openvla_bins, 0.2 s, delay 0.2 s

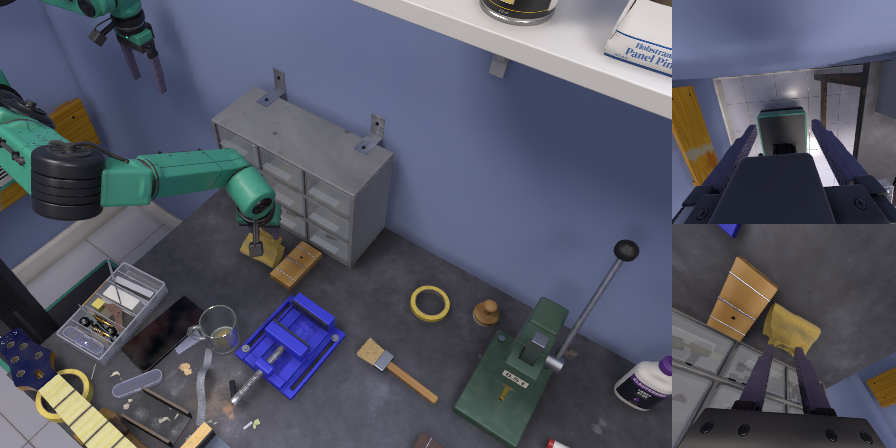R -151 22 1125, -2 33 94, -100 -7 1, 30. L -448 -343 1246, -1 62 79, 81 46 -35, 80. Camera 1704, 1 -62 -79

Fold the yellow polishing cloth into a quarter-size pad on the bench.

131 132 139 132 123 122 96 128 128 128 128 128 128 255
